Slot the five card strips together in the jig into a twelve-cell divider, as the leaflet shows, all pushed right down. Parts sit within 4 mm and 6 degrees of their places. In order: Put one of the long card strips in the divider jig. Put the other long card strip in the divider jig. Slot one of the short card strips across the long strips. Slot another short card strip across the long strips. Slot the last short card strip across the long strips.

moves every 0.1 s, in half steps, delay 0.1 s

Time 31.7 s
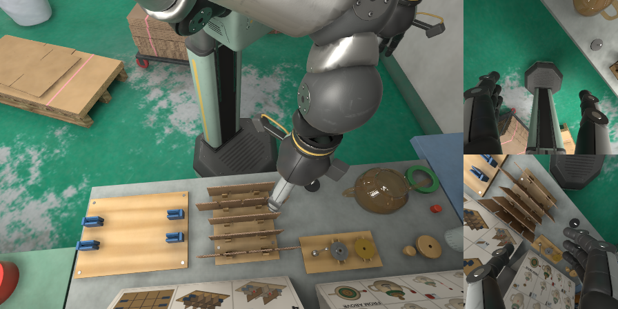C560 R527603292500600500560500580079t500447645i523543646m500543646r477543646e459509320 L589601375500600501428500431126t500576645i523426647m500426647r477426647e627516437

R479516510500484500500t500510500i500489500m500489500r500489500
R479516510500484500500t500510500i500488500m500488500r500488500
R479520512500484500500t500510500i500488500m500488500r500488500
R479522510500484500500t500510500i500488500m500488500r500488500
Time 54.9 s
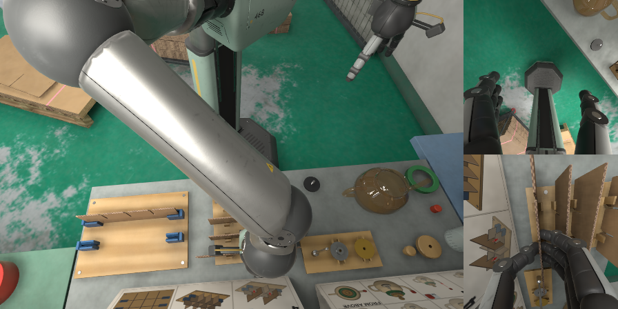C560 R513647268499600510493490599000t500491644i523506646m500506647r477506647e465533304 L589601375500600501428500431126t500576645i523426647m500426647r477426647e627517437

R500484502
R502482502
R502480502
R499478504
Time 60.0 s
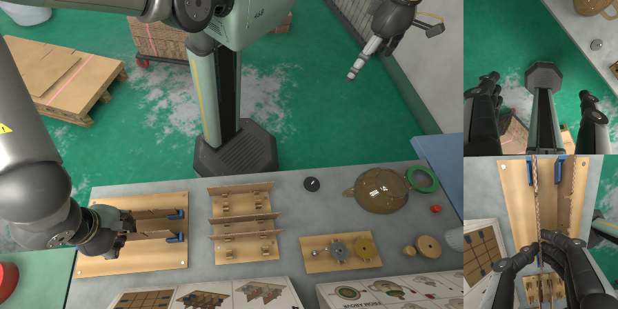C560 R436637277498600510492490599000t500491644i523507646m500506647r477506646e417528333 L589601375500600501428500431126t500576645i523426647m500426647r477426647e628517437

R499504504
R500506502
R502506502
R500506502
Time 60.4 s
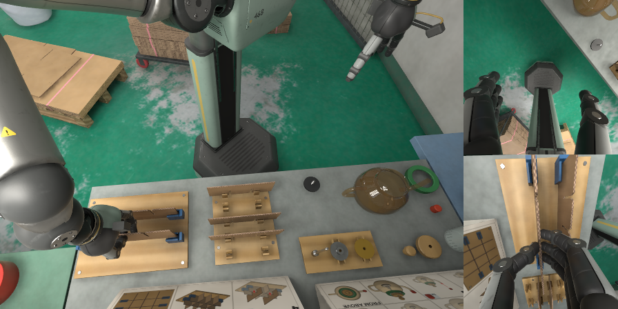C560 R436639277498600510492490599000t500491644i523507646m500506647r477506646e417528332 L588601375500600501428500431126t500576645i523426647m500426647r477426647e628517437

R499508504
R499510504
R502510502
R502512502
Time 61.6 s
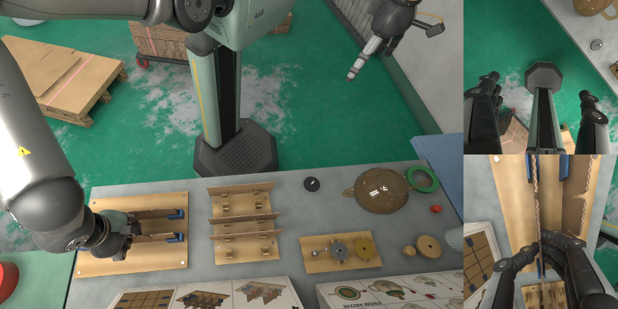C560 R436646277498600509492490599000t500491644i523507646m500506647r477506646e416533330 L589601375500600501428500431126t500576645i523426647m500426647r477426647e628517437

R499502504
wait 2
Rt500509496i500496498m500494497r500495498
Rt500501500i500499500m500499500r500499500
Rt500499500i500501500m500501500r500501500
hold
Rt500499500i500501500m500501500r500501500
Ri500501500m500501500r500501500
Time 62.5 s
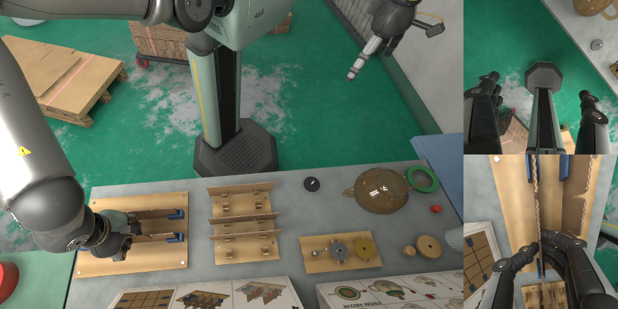C560 R436647277498600509492490599001t500489645i523508647m500507647r477507647e416533329 L589601375500600501428500431126t500576645i523426647m500426647r477426647e627517437

Rt500495500i500506500m500505500r500506500
Rt500491500i500508500m500509500r500509500
hold
Rt500496500
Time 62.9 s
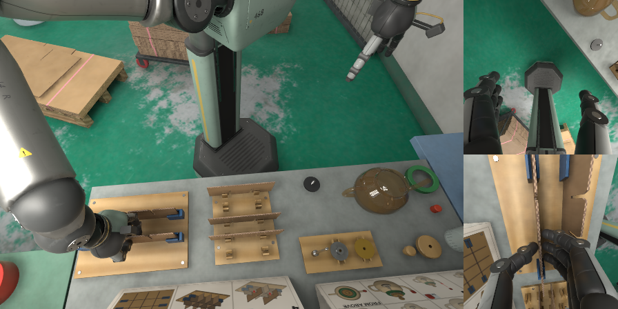C560 R436647277498600510492490599009t500485645i523512647m500512647r477512647e416533329 L588601375500600501428500431126t500576645i523426647m500426647r477426647e628517437

hold
hold
R502494502t500498500i500503500m500503500r500503500
R502488502t500497500i500504500m500504500r500504500
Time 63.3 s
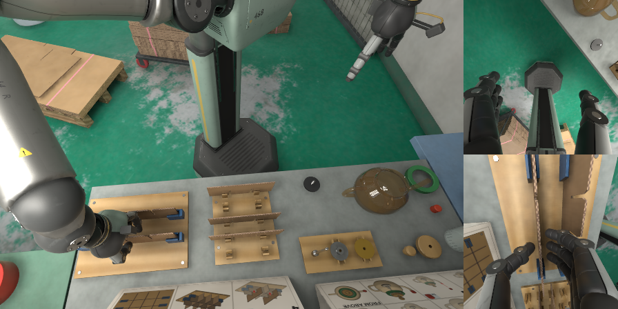C560 R436647277498600510492490599018t500481645i523516647m500517647r477516647e416533329 L589601375500600501428500431126t500576645i523426647m500426647r477426647e628517437

R499480504m500503499
R501472504
R503466505500500498500
R505462503498502498500
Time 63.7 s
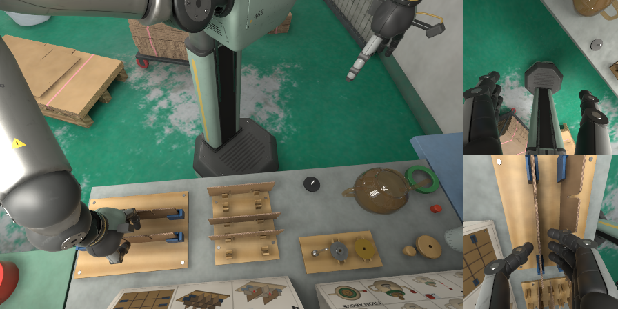C560 R437643277498600510492490599024t500478645i523520647m500520646r477520647e416531331 L589601375500600501428500431126t500576645i523426647m500426647r477426647e628517437

R509462504
R513468507
R513474505
R511482505
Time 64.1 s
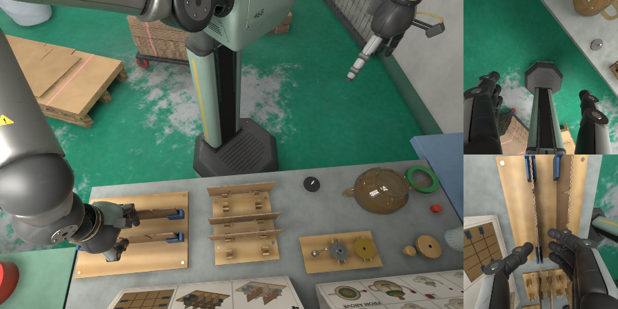C560 R439635278499600509492491599024t500478645i523520647m500520646r477520647e417527333 L589601375500600501428500431126t500576645i523426647m500426647r477426647e628517437

R507490506
hold
hold
R500496502500502500500
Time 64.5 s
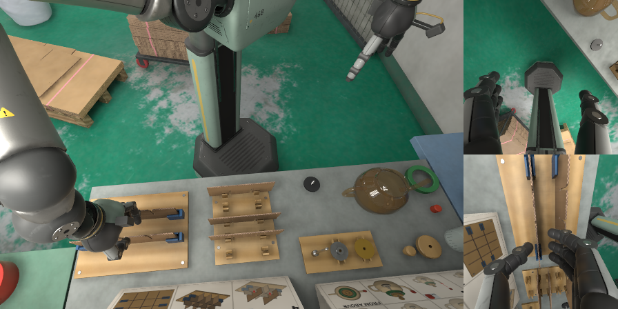C560 R440634278499600509492491599024t500478645i523520647m500520646r477520647e417526334 L589601375500600501428500431126t500576645i523426647m500426647r477426647e627517437

hold
hold
Rt500497501i500505501m500503501r500504501
Rt500484504i500519503m500516504r500521505
Rt500469505i500546501m500535504r500553499
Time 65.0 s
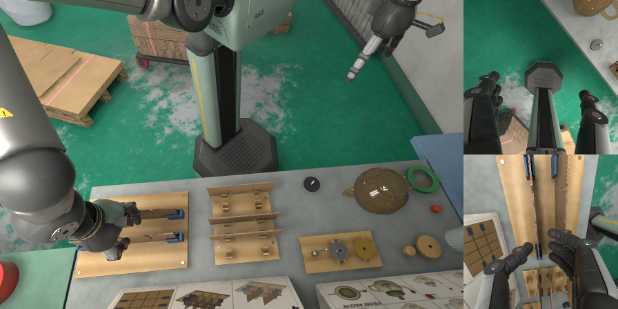C560 R440634278499600509493491599025t500478645i523521647m500521646r477521647e417526334 L589601375500600501428500431126t500576645i523426647m500426647r477426647e628517437

Rt500455501i500568487m500545500r500564489
Rt500459496i500556484m500538496r500553483
Rr500530486
Rt500484495i500515491m500510497r500515491
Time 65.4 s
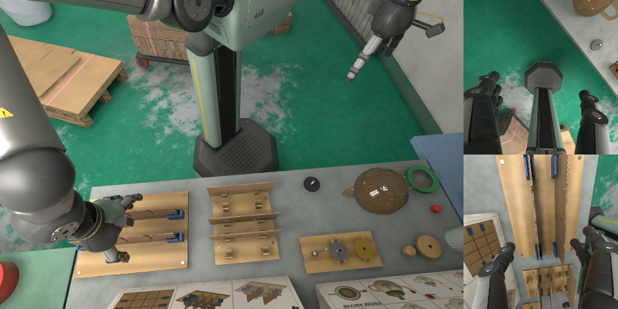C560 R440634278499600509493491599108t500439649i523584642m500564649r477583642e417526334 L589601375500600501428500431126t500576645i523426647m500426647r477426647e628517437

Ri500509494r500510492
Rt500497499i500507494r500507494
R501498504t500503500m500496500
R503498505t500508500i500502498m500493500
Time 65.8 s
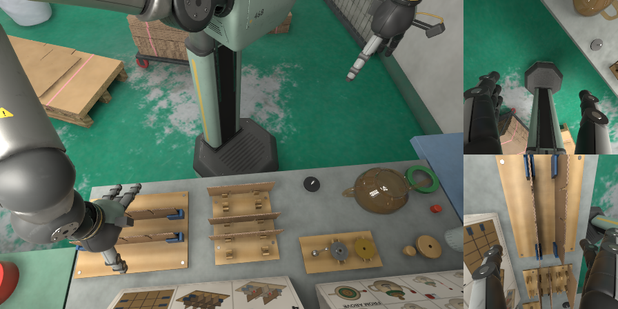C560 R440634278499600509493491599126t500424645i523601631m500574647r477600631e417526334 L589601375500600501428500431126t500576645i523426647m500426647r477426647e628517437

R507498506t500510500m500490500
R512498509t500511500m500490500
R518498512t500509500m500490500
R522498513t500508500m500489500
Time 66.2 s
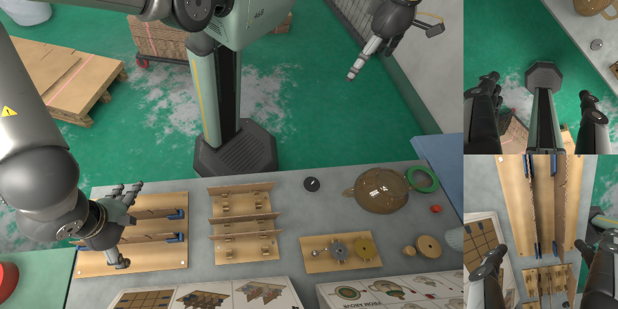C560 R442634279499600509493491599111t500435645i523600632m500563647r477602629e417526334 L589601375500600501428500431126t500576645i523426647m500426647r477426647e628517437

R526498514t500506500m500489500
R529498517t500506499m500489499
R533496518t500506499m500489500
R537496518t500507499m500489500
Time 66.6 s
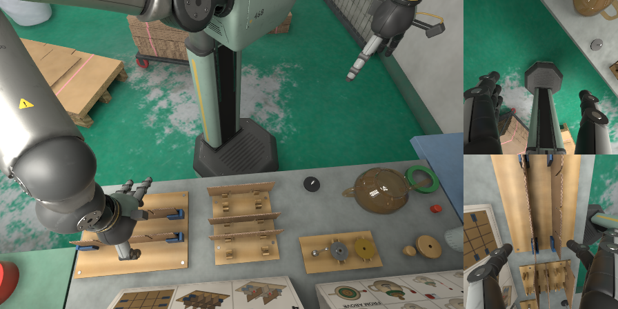C560 R447634281499600509493491599089t500443646i523600632m500550647r477602629e417526334 L589601375500600501428500431126t500576645i523426647m500426647r477426647e627517437

R540498523t500508499m500489500
R544498524t500509500m500488500
R545498526t500509500m500488500
R549498527t500509500m500488500
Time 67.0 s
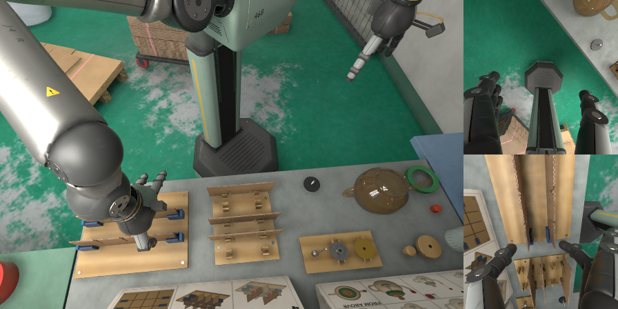C560 R456634285499600509493491599068t500451645i523600632m500537647r477602629e417527333 L589601375500600501428500431126t500576645i523426647m500426647r477426647e627517437

R551496528t500509500m500488500
R551498528t500509500m500488500
R555498529t500511500m500495500
R555498529t500512500m500496500
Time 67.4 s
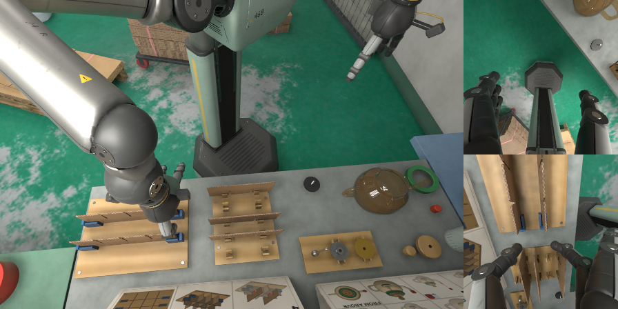C560 R467633291499600509493491599044t500461645i523600631m500523647r477602629e418530330 L589601375500600501428500431126t500576645i523426647m500426647r477426647e627517437

R555498531t500512500m500498500e520508476
R557498531t500512500e529490478
R559496531t500501500m500497499e532490476
R559496531t500506498i500501499m500488496r500497502e530498474
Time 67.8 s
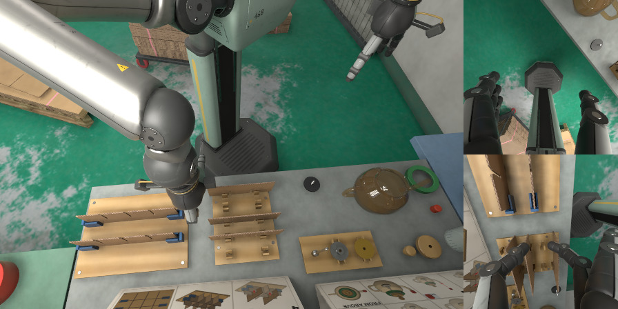C560 R479633296499600509493491599028t500473645i523600631m500519647r477602629e422531325 L588601375500600501428501431126t500576645i523426647m500426647r477426647e627517437

R557496531t500502500i500502498m500499500r500501500
R557498529t500505500m500503501
R559498529i500503497
R557496529t500502499m500497499r500500501
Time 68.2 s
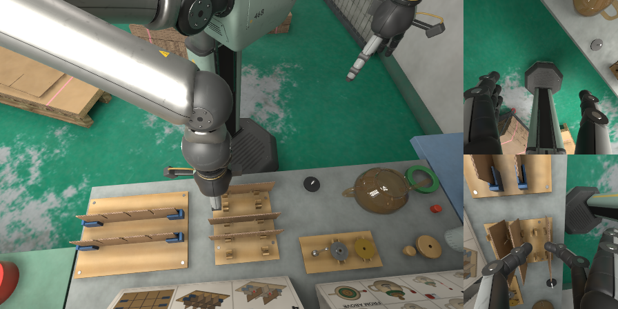C560 R492633303499600509493491599020t500477644i523599632m500515646r477602630e430529319 L588601375500600501428500431126t500576645i523426647m500426647r477426647e627517437

R551498528t500507497i500500499m500486495r500495504
R544506524t500499500i500503497m500501500r500499500
R533516519t500500501r500502498
R520522513i500504497m500509503r500507494
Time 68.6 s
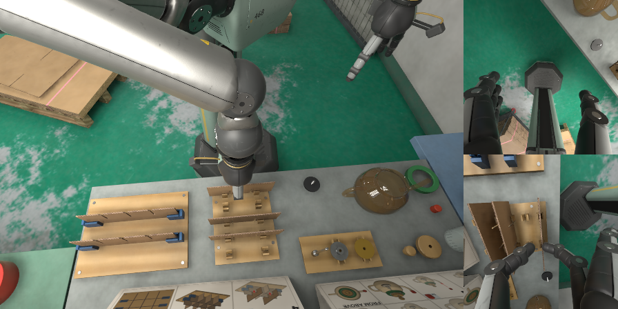C560 R504634308499600509493491599010t500482643i523597634m500509644r477598634e440526315 L589601375500600501428500431126t500576645i523426647m500426647r477426647e627517437

R509524506i500504496
R503522505r500503497
R502522502i500503497
R502520502
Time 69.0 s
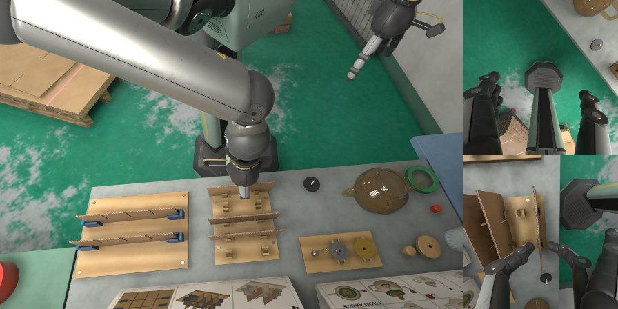C560 R506639309499600509493491599020t500480645i523600631m500518647r477603629e445527312 L588601375500600501428500431126t500576645i523426647m500426647r477426647e627517437

R500518502
R500516502
R499516504
R500512502
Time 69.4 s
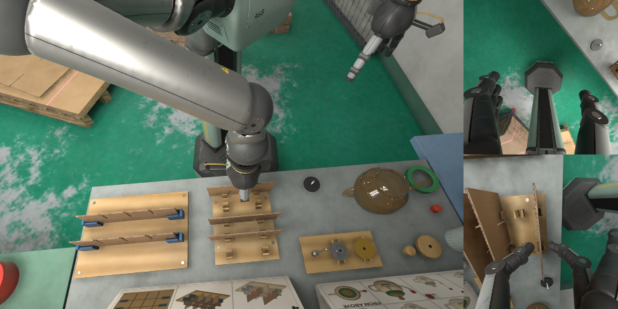C560 R507644309499600509493491599020t500480645i523602629m500518647r477603629e447529311 L589601375500600501428500431126t500576645i523426647m500426647r477426647e627517437

R500510502
R500508502
R502504502
R501502504
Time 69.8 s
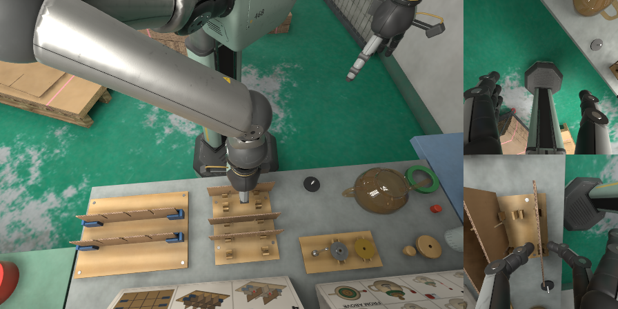C560 R507647309499600509493491599020t500480645i523602629m500518647r477603629e448530310 L589601375500600501428500431126t500576645i523426647m500426647r477426647e627517437

R499500504
hold
R500498502
hold
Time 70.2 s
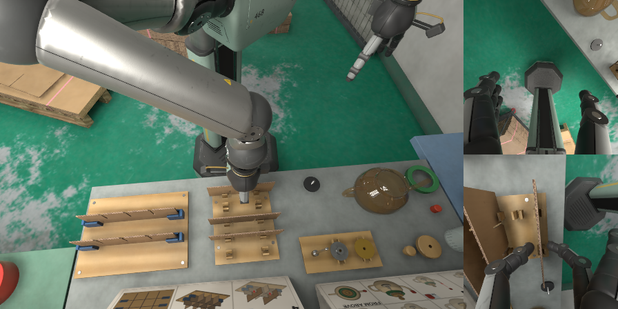C560 R507647309499600509493491599020t500480645i523602629m500518647r477603629e448530309 L589601375500600501428500431126t500576645i523426647m500426647r477426647e627517437

hold
Rt500503500m500496500
Rt500504500m500495500
Rt500504500m500495500
Rt500504500m500495500
Rt500504500m500495500
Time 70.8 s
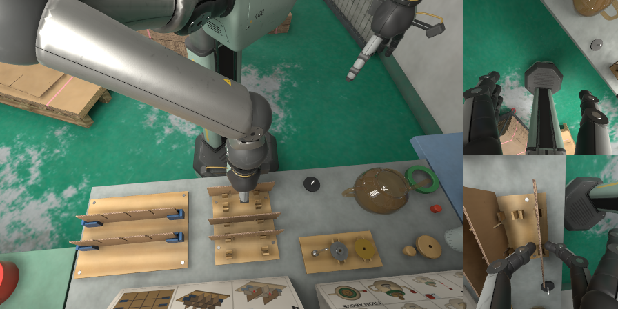C560 R507647309499600509493491599012t500484645i523602629m500513647r477603629e448530309 L589601375500600501428500431126t500576645i523426647m500426647r477426647e627517437

Rt500504500m500495500
Rt500504500m500495500
Rt500504500m500494500
Rt500504501
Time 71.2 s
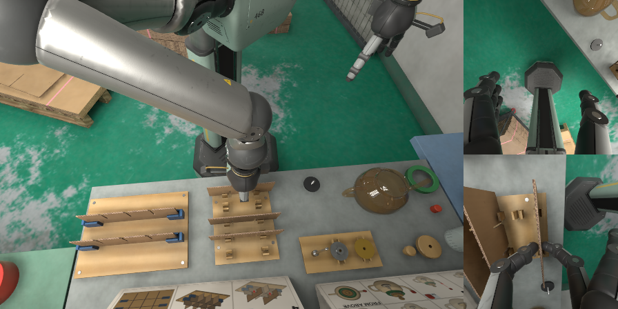C560 R507647309499600509493491599003t500488645i523602629m500508647r477603629e448530309 L589601375500600501428500431126t500576645i523426647m500426647r477426647e627517437

Rt500504500m500499499
Rt500503499m500493497r500499501
Rt500508496i500496504m500484492r500495504
Rt500513493i500494505m500476487r500494505
Rt500514492i500494505m500475486r500494505
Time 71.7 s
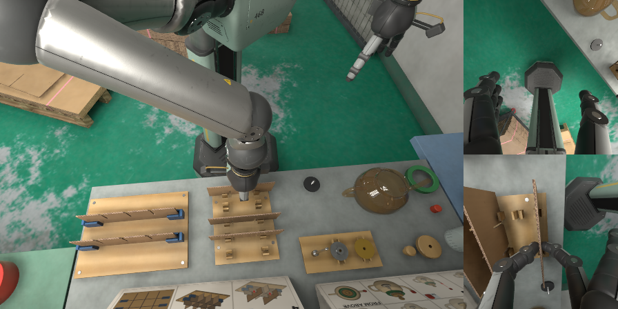C560 R507647309499600509493491599000t500490645i523602630m500506647r477602630e448530309 L589601375500600501428500431126t500576645i523426647m500426647r477426647e627517437

Rt500514492i500494505m500475486r500494505
R500496502t500514493i500494505r500494505
R500492502i500493505r500493505
R500486502r500493504
